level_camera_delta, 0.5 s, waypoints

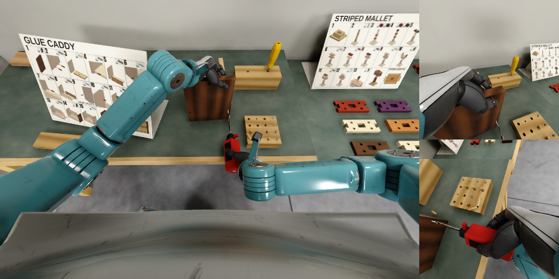R 82 550 244, -54 56 63, 74 67 5, 36, tips 16 20 124, 20 70 126, 4 71 125. L 47 420 427, 67 74 0, 3 -2 -100, 11, tips 16 -35 124, 21 -61 125, 1 -61 125. Base. Head 0 62. Camera 1410, 0 88 47, 100 0 0

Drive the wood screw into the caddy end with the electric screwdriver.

R500499509500500500485t504532491i500479493m501488496 L500511500498499501489t506458474i498528486m503517492 B500500500
